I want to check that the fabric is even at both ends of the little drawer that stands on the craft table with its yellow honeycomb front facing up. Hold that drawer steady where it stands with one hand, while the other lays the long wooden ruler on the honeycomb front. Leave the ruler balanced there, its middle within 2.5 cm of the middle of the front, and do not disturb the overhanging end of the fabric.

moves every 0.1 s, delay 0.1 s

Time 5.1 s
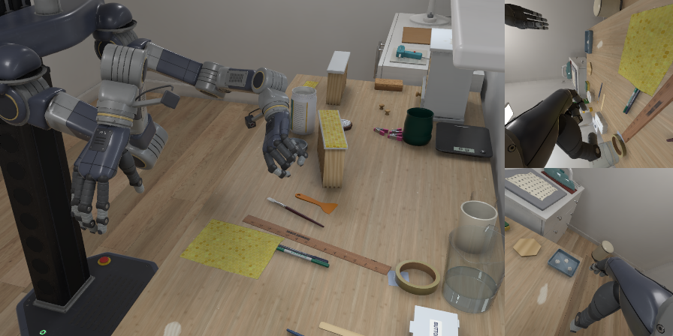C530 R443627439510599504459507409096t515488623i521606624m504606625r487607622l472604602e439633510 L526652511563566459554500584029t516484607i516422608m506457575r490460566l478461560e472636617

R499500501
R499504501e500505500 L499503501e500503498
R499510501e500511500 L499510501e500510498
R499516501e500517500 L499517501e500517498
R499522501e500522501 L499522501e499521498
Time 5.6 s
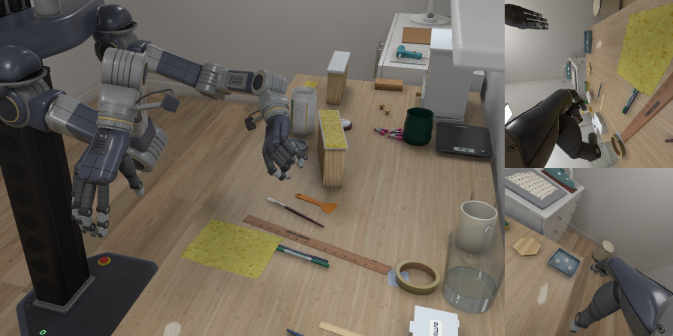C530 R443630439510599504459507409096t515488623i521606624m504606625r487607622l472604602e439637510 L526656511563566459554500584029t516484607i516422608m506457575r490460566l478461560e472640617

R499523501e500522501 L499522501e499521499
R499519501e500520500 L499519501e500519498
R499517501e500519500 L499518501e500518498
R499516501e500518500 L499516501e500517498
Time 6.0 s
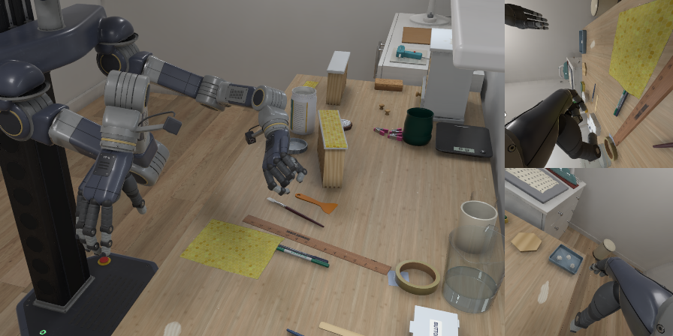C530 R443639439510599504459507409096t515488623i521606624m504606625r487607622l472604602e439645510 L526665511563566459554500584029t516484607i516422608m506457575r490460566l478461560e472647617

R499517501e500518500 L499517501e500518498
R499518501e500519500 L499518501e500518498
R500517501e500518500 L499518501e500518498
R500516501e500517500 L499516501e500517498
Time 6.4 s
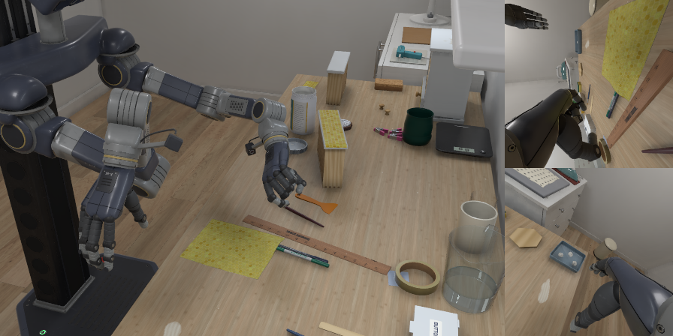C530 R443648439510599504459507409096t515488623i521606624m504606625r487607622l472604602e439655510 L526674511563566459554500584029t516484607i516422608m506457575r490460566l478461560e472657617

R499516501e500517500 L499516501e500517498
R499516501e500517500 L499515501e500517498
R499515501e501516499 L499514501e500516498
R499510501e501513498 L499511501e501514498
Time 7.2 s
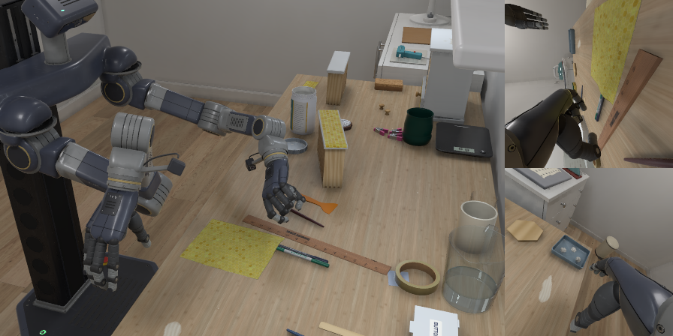C530 R443658439510599503459507409096t515488623i521606624m504606625r487607622l472604602e439664510 L526683511563566459554500584029t516484607i516422608m506457575r490460566l478461560e472667617

hold
L505505498
L511509494
L515512491
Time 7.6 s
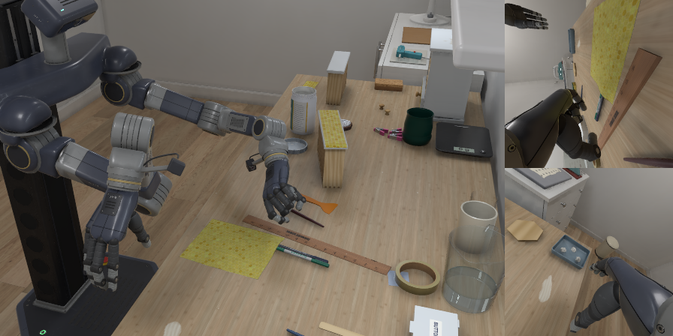C530 R443658439510599503459507409096t515488623i521606624m504606625r487607622l472604602e439664510 L528685510563566459554500584029t516484607i516422608m506457575r490460566l478461560e472667614

L517514490
L517516491
L515516492500500499500
L510516495
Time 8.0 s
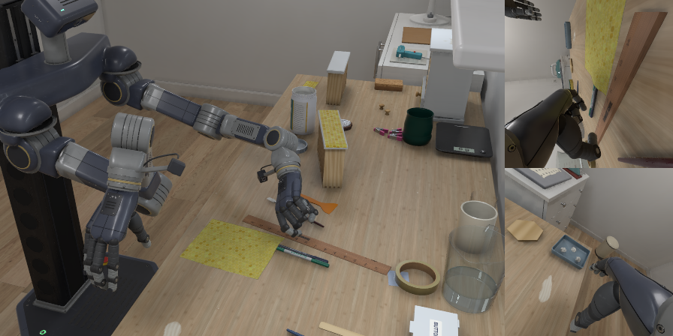C530 R444658439510599503459507409096t515488623i521606624m504606625r487607622l472604602e439664510 L535691506563566459555500584029t516484607i516422608m506457575r490460566l478461560e470665606

L504515497
R499499501 L501512500
L499508501
L498504501
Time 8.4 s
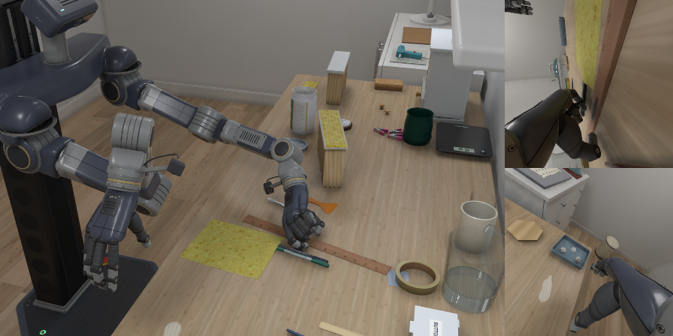C530 R443658439510599503459507409096t515488623i521606624m504606625r487607622l472604602e439664510 L538698504563566459555500584029t515484607i516422608m506457575r490460566l478461560e467664600

hold
Lt502500500
hold
L499502502t502497500i500504500
Lt502495500i501505500
hold
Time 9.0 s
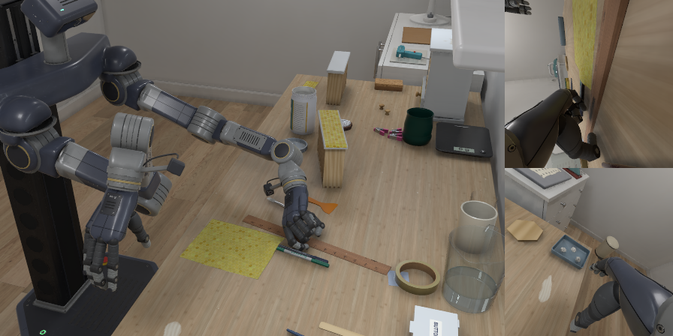C530 R443658439510599503459507409096t515488623i521606624m504606625r487607622l472604602e439664510 L538698504563565459555500584026t515482607i516425608m506457575r490460566l478461560e467664599

Lt502495500i501505500
L499502502i501505500
Li500505500
Lt501498500i500505500
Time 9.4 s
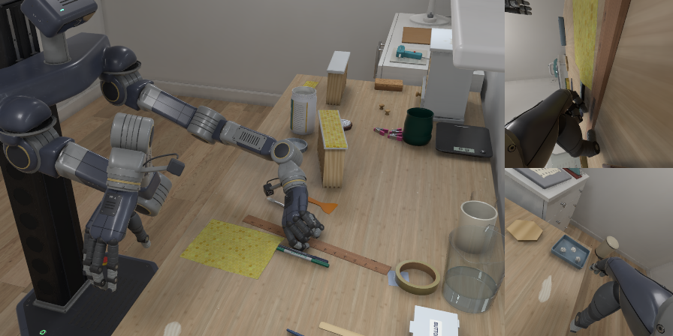C530 R443658439510599503459507409096t515488623i521606624m504606625r487607622l472604602e439664510 L538698504563565459555500584020t516478607i517429608m506457575r490460566l478461560e467664599

Li501505500
Lt501497500i500505500
Lt501497500i500505500
Lt501496500i500505500
Lt501500499i501502499
Lt501496498i501505497m500500498r500500498l501500498
Lt501492497i501509496m500500497r500500497
Lt501491497i502510496m500500497l501499497
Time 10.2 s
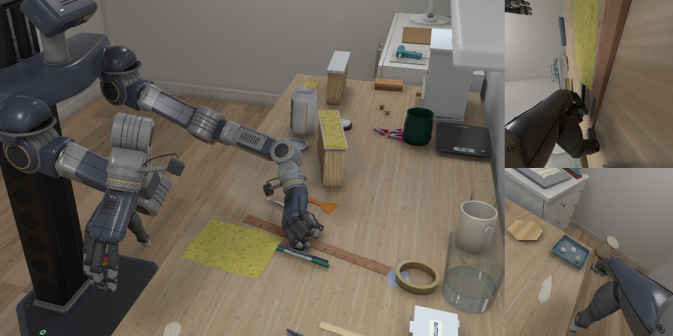C530 R443658439510599504459507409096t515488623i521606624m504606625r487607622l472604602e439664510 L538698504563565458555500584016t516476606i517432608m506457574r490460565l479461559e467664599

Lt501491497i502511496m500500497r500500497
Lm500500497r500500497l501500497
Lm500500497l500500498
L499500503m500500497r500500497l500500498
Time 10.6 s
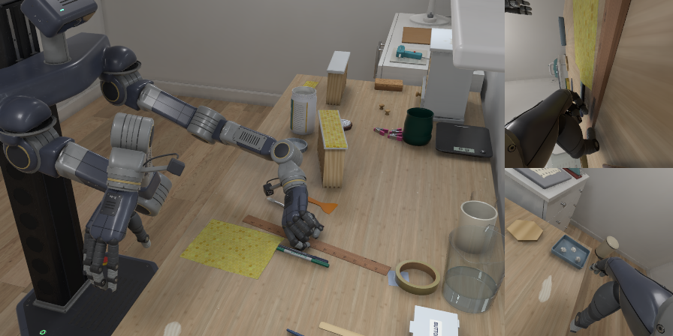C530 R443658439510599503459507409096t515488623i521606624m504606625r487607622l472604602e439664510 L538698504563565458555500584016t516475606i517432608m506457569r490460561l479460555e467664599

L499497503m500500497l500500498
L500492502
L499487502t501494498i502508497m500500497r500499497l500499498
L498482502t500497498i501506497m500500497r500499498
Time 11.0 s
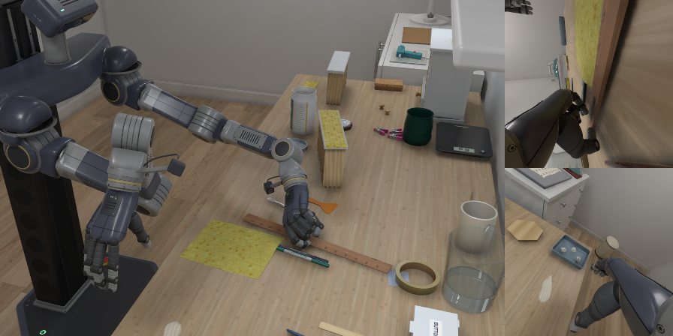C530 R444658439509599504459507409096t515488623i521606624m504606625r487607622l472604602e439664510 L538695504563566459555500584016t517475607i517433608m506456566r490460559l479460553e468663600

L499480503m500499498
L500477504m500499499r500498499l500499499
L501475505i501506498
L502477506
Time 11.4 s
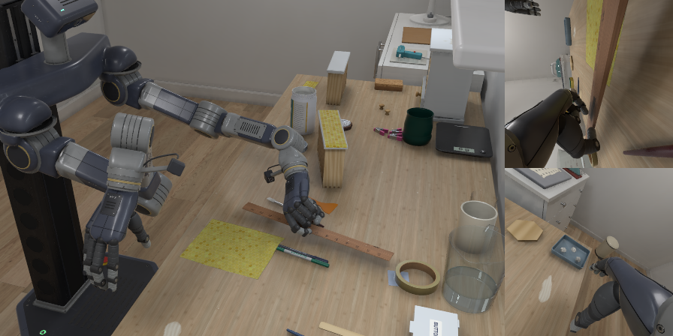C530 R443658439510599504459507409096t515488623i521606624m504606625r487607622l472604602e439664510 L538687505563566459555500584016t517475607i517433608m506456564r490458557l478459552e469660601

L501480505
L500486504
L500491503
L500495503
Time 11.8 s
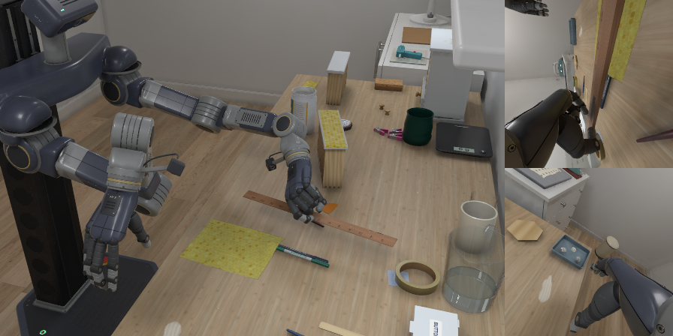C530 R443658439510599504459507409096t515488623i521606624m504606625r487607622l472604602e439664510 L539680507563566459554500584016t517475607i517432609m506456564r490458557l478459551e470656602

hold
hold
hold
R509501511501496496500t500504501i500495501m500495500r500495500l500497502e506495516 L504491505500496500500
R519503521502493492500e510490533 L511482509500491500500e504487504
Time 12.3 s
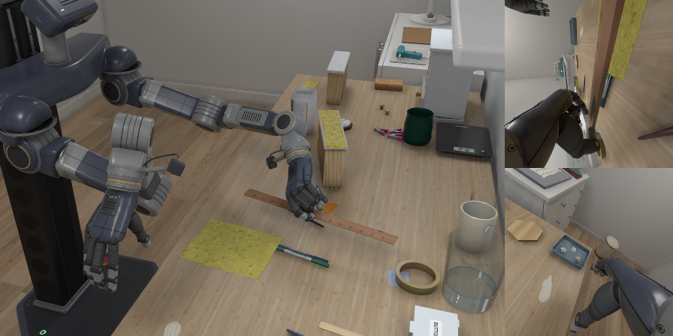C530 R443658439510599504459507409096t515488623i521606624m504606625r487607622l472604602e439664510 L540679507563566459554500584016t517475607i517432609m506456564r490458557l478459551e470656602

R527503529502490490500i500494501m500495500r500495500l500497502e510486544 L517475513500487500500e504482503
R531504533502489489500t500506500i500495500m500495500r500495500l500496502e508482550 L520473516500485500500
R533506535503488488500t500504500i500498500m500499500r500495500l500496502e504484548 L521475518500483500500
R533506536503488488500t500512502i500495501m500497500 L523476520500481499500
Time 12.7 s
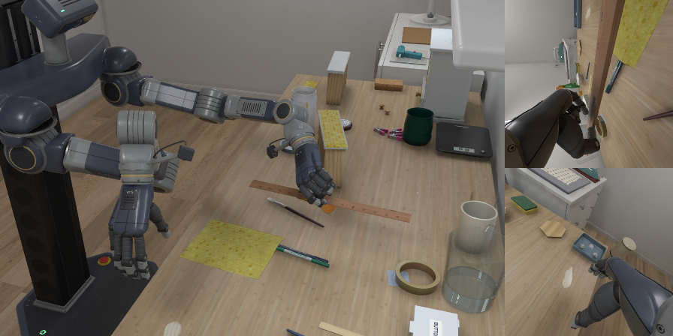C530 R457660452525596510477516404088t515495624i521597626m504599625r488599622l472599605e444656533 L548669513570566473536500593016t517475607i517432609m506456564r490458557l478459551e471648604

R533506535503488488500t500501500i500499500m500497500l501500500 L521479521500481499500
R533507534504487488500t500511501i500494501l500499500 L519482523500481500500t498496499i501507497
R534506534504487487500t500517500i500491500m500495500 L519484525500481500500t498497499i501506497
R534506535503488487500t500497499i500502499m500499500e494503525 L518487527500481500500
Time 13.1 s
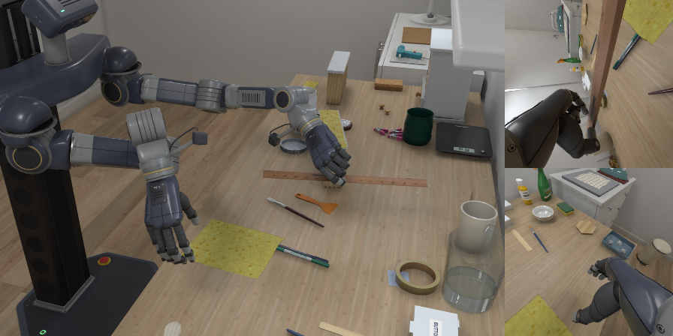C530 R471663466538590520496523403080t515501625i521594626m504597625r488597622l472598606e443658542 L558661522575566492511500599016t517475607i517432609m506456564r490458557l478459551e472643605

R534507535503488487500i500505499m500501500 L515489527500482499500t500497498
R534507535503487487500l500501500 L513491528500482499500
R533507534503487488500 L512492529500481500500
R534506534504488488500t500498500 L511494529500481500500
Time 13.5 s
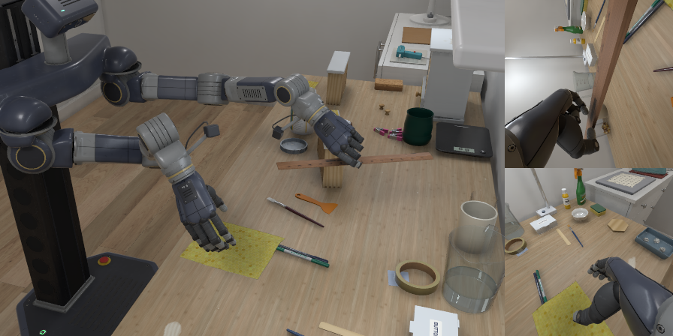C530 R488666481549581532520526405081t515499624i521596625m504596625r488597622l472597606e440660553 L566657534574565513483500599016t516475607i517433608m506456564r490458557l478459551e472639607

R534507534504488487500 L509496530500481500500
R534507534503488487500 L507497531500481500500
R534507534503488487500 L505497532500481499500
R535507534504487487500 L503498533500481499500e501493504
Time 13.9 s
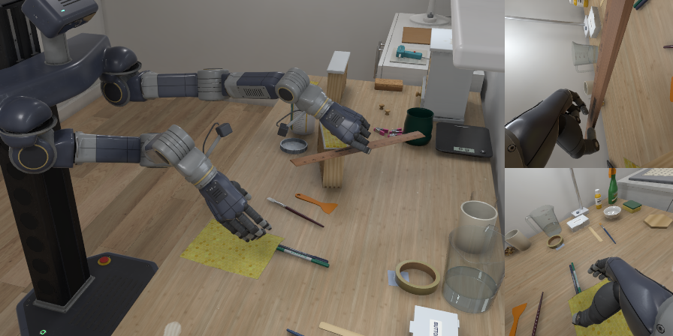C530 R506669498556567548545524414084t515497624i521596625m504596625r488597622l472598606e436665561 L571655550566566536452500588016t516475607i517433608m506456564r490458557l478459551e473635609

R534507533504487487500 L500499532500481500500
R533507532503488487500 L499499532500481500500t499496498i501506497
R529506529503488487500 L497499532500481500500
R524506526504488487500 L495499532500481500500
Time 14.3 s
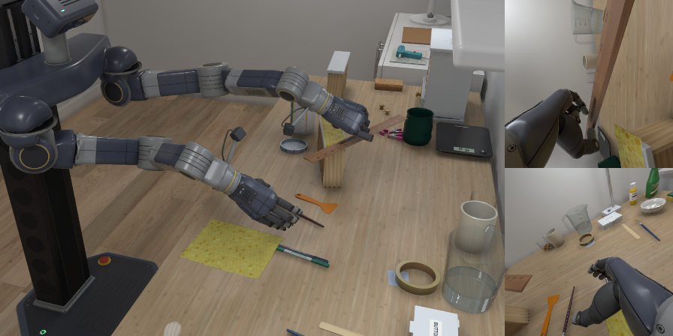C530 R522672513557553562565517426084t515497624i521596625m504596625r488597622l472598606e434668562 L571654565553566554429500570016t516475607i517433608m506456564r490458557l478459551e473633612

R520505522504488487500 L492499531500482500500t500496498
R519505521503488488500 L490500530501482501500
R522505528502490489500 L489500530501481501500t500495498i501507497
R526506537502492491500e500501500 L487499528500481500500t500496498m500499499
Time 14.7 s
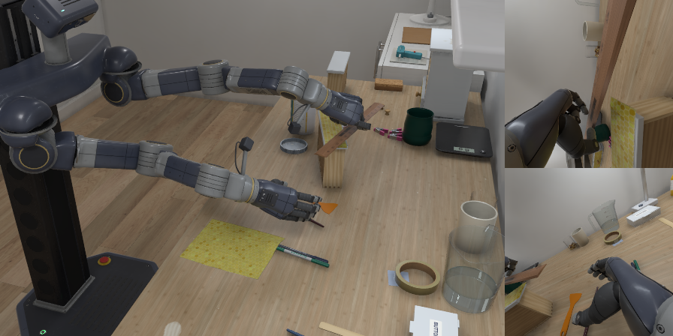C530 R532674524553540575580507440084t515497624i521596625m504596625r488597622l472598606e434671560 L568655579536566566412500548016t516475607i517433608m506456564r490458557l478459551e473632613

R527506542503491491500e501499499 L485499529500481500500t500495498r499499499
R526505543503490489500e502500495 L484499527500482500500t500494497i502508496
R522506541503490489500e503501492 L485499522500484500500t500493497i502509496
R518505537503490490500e505500488 L487499519501487500500t500492497i502510496
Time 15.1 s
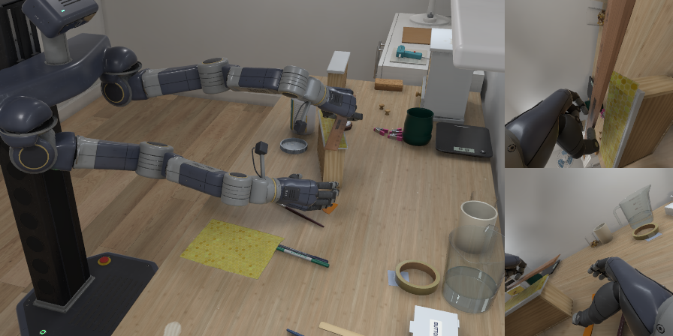C530 R544676543546529584588496453084t515497624i521596625m504596625r488597622l472598606e435671558 L562654592516566573402500522017t516475607i517433608m506455563r490457556l478458551e473631615

R513504529502492491500e505499488 L489499515501489501500t500493497i501509496
R509502522502494493500 L491499511500492501500t500496498i501506498l500500499
R504501512501497496500 L493499505500496500500
Ll501500500
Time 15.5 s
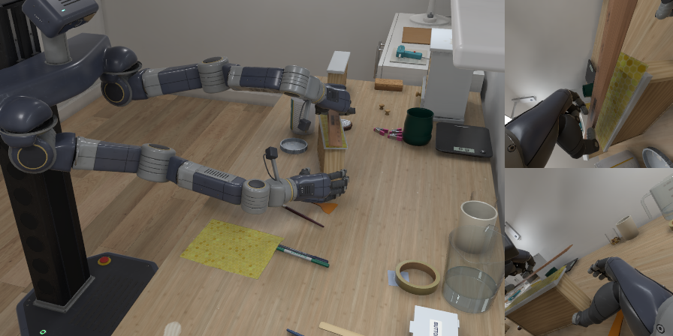C530 R549678555539521590592487463084t515497624i521596625m504596625r488597622l472598606e437670554 L558654598505566575400500507017t516475607i517433608m506455563r490457556l478458551e473631616

R499499500 Lm500501501r500500501
Lt500497498
hold
hold
